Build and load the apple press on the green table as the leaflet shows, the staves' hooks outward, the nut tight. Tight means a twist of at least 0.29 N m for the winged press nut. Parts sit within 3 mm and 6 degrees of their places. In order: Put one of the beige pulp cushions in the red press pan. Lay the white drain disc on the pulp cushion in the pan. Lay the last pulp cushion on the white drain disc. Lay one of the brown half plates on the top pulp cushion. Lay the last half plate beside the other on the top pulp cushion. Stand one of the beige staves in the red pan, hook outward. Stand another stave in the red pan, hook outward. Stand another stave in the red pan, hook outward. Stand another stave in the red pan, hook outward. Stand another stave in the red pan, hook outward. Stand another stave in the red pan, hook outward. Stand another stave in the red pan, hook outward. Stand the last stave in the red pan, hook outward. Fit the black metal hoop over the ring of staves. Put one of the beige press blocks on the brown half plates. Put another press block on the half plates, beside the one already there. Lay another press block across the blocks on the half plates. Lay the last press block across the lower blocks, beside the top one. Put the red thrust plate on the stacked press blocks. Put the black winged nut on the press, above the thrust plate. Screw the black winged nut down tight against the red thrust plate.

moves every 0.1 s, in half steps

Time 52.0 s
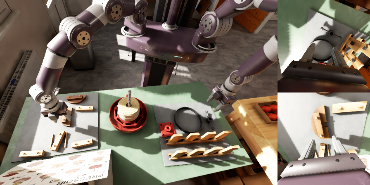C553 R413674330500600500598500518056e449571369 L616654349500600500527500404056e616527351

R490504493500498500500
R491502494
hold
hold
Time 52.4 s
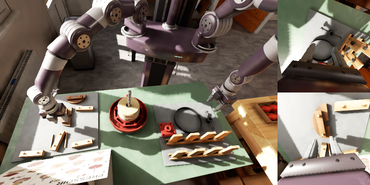C553 R412675329500600500598499519040e448574369 L616654349500600500527500404056e616527351

hold
R501498502
hold
hold
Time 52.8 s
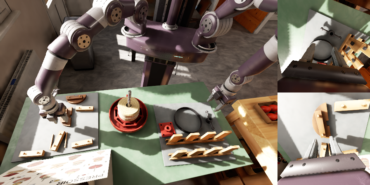C553 R412675329500600500598500519040e448574369 L616654349500600500527500404056e616527351

hold
R499510508498500501500
R496524515500498503500
R500532513
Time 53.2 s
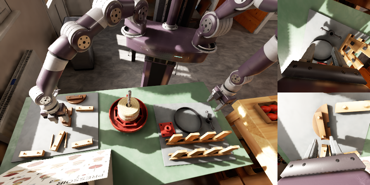C553 R411678330499600500598501519040e448576369 L616654349500600500527500404056e616527351

R502534506
R501528502
R500516500
R500506500
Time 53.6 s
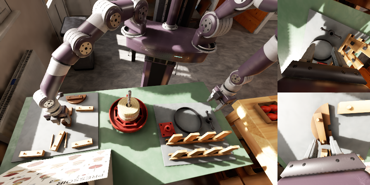C553 R411684331499600500598501520040e448582370 L616654349500600500527500404056e616526351

hold
R501498502
R501498502500500500460
hold
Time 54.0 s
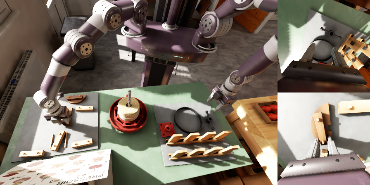C553 R411684331499600500598501520019e448583370 L616654349500600500527500404056e616527351

hold
hold
R501494502
R501482502
R500468500
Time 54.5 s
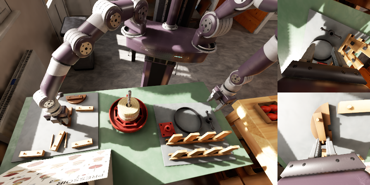C553 R411683331499600500598501520019e448581370 L616654349500600500527500404056e616527351

R501466502
R502468503
R501480502
hold
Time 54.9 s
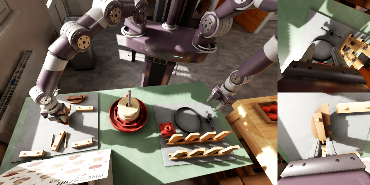C553 R411677331499600500598501520019e448575369 L616654349500600500527500404056e616527351

hold
hold
R518482507498512501500
R538464514498528501500
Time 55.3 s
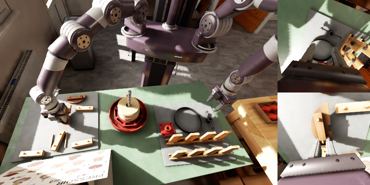C553 R412676331499600500599501516019e448572369 L616654349500600500527500404056e616527351

R558454524500540500500
R570450532502546499500
R581442534500552497500
R588438533502554496500
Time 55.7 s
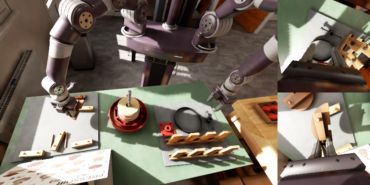C553 R424667336498600499599502487019e455553370 L616654349500600500527500404056e616527351

R591444537503556498500
R587452539502556499500
R587458539500556497500
R592462538502554496500
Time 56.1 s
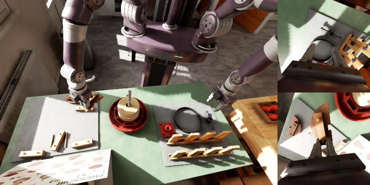C553 R444656343498600500585501447019e466537373 L616654349500600500527500404056e616527351

R593464537503554498500
R593466537502556499500
R596472537500556497500
R598480536500554497500
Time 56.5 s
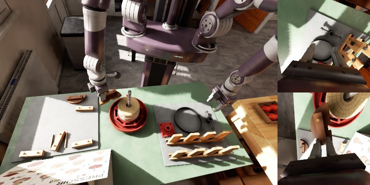C553 R464648350498600500555501417019e478526376 L616654349500600500527500404056e616527351

R594488534502552499500
R586494530502548499500
R570502520500540497500
R550510507500528497500
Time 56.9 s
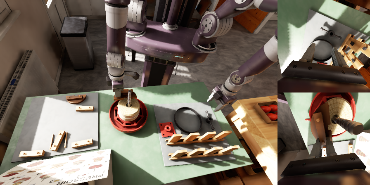C553 R485647357499600501517501402019e490523377 L617654349500600500527500404056e615527351

R528512494500514497500
R510510487
R501506492
R499500498
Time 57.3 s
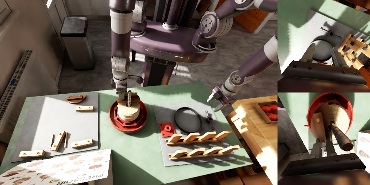C553 R489649355500600502511502401019e492525375 L617654349500600500527500404056e616527351

hold
hold
hold
hold
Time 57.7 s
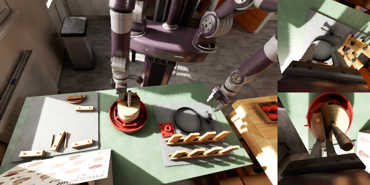C553 R489649355500600501511501401019e492525375 L617654349500600500527500404056e616527351

hold
hold
R498498504
hold
hold
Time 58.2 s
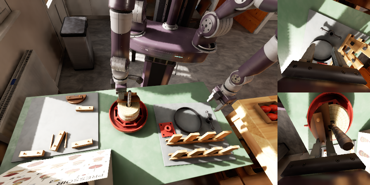C553 R489649355500600501511501401019e492525375 L617654349500600500527500404056e616527351

hold
R502506496
R504512492
R502512496
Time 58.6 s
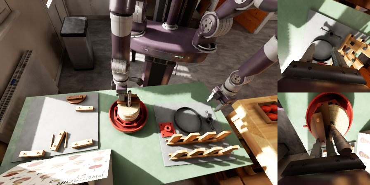C553 R489651354500600502511502401019e492527373 L617654349500600500527500404056e616527351

R500508500
hold
R498500504
hold
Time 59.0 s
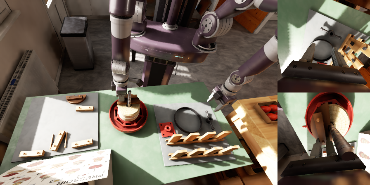C553 R489652354500600501511501401019e492528373 L617654349500600500527500404056e616527351

hold
hold
R500500500
R500502500
R501504502
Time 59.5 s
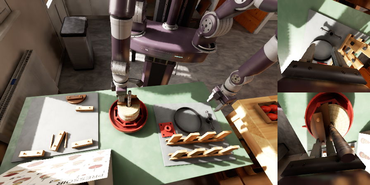C553 R489653353500600502511502401019e492528372 L617654349500600500527500404056e616527351

R500504503500500500514
R500502503500500500508
hold
hold
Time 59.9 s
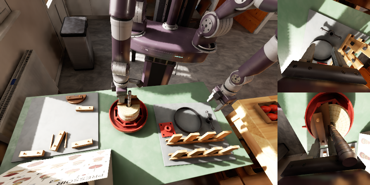C553 R489653354500600502511502401027e492529372 L617654349500600500527500404056e616527351

hold
hold
R497476502497500500500
R494454502494500499500
R488454504
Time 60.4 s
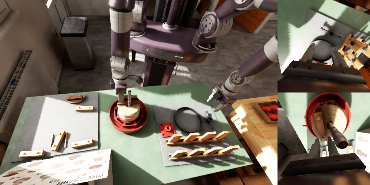C553 R488647353500600499511499401027e492525375 L617654349500600500527500404056e616527351

R476464508500500500513e490478530
R450482510
R425496514
R408508517500498500500
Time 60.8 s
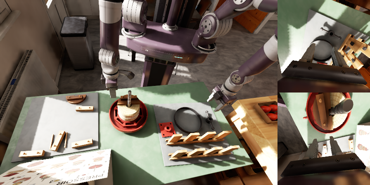C553 R476644356501600499512499401040e486522380 L617654349500600500527500404056e615526352

R399516522
R399522526501498502500
R402528527
R405528524500498503500
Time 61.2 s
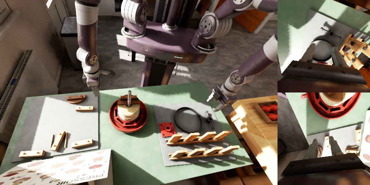C553 R454649361501600499513499401040e471527382 L616654349500600500527500404056e615527352

R407528520
R408526517
R406524516501498502500
R406524519
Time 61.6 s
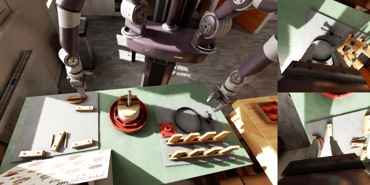C553 R434655364502600499515499401040e457534385 L616654349500600500527500404056e615527352

R404526523500498503500
R408530525
R413534524501498504500
R420538521
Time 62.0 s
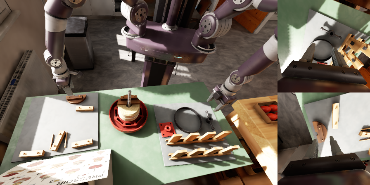C553 R414662369501600499516499401040e445544389 L616654349500600500527500404056e615527352

R434542515501498502500
R456546511
R479546509
R494536505
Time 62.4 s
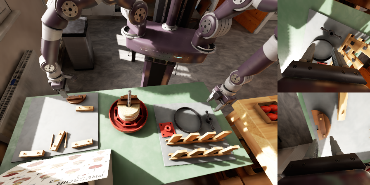C553 R406672371501600500517500401040e439556390 L616654349500600500527500404056e615527352

R501524502
R500512500
R501502502
hold
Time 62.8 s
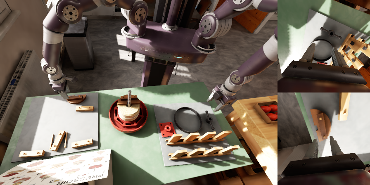C553 R406675371500600500517500401040e438559390 L616654349500600500527500404056e615527352

hold
hold
hold
R503498500
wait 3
R499512498
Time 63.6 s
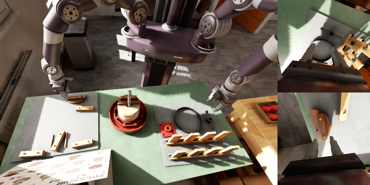C553 R406675370500600500517500401040e439559390 L616654349500600500527500404056e615527352

R498526494498498501500
R498534494
R499532498
R498524501
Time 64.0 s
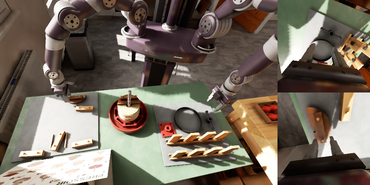C553 R405683369500600500518500402040e438566389 L616654349500600500527500404056e615527352

R500516503
R502506503
hold
R501498502
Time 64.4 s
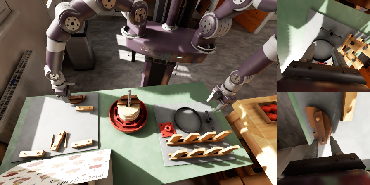C553 R405684370500600499518499402040e437568389 L616654349500600500527500404056e615527352

R501498502500500500460
R501498502
hold
hold
R501496502
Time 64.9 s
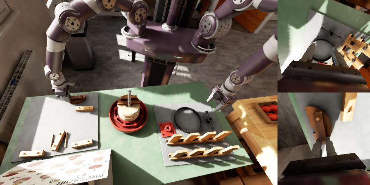C553 R405684370500600499518499402019e437568389 L616654349500600500527500404056e615527352

R501482502
R503468500
R503464500
R501468502
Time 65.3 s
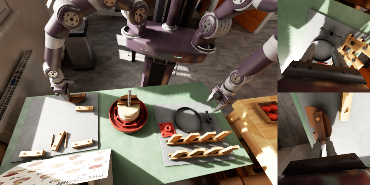C553 R405679369500600499518499402019e438563389 L616654349500600500527500404056e615527352

R501480502
hold
hold
hold
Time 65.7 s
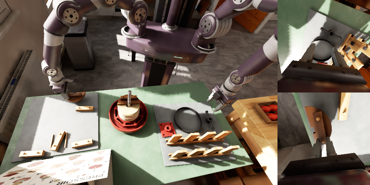C553 R405677369500600499518499402019e438561389 L616654349500600500527500404056e615527352

R514480492
R529462483
R544450472
R558446464502502499500
